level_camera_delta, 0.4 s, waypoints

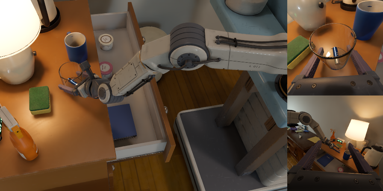R 186 479 895, -67 9 -74, -74 -8 66, 80. L -205 832 621, -65 52 55, 64 0 77, 74. Camera 1675, 6 82 56, 100 -7 0

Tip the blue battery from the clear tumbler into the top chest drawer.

R500500500 L541459516518491486490
